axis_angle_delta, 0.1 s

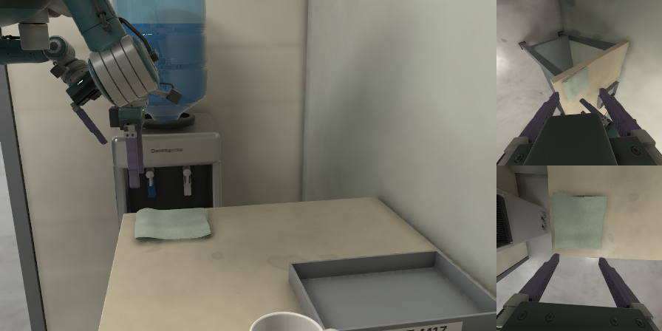R 180 -164 118, 0 0 -100, -74 -67 0, 78. L 271 -2 177, 9 -69 -72, 55 -56 61, 80. Camera -412 -857 409, 78 55 -30, 58 -81 0

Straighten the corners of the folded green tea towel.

right position: 0.0 0.0 2.2
left position: 0.0 0.0 2.2
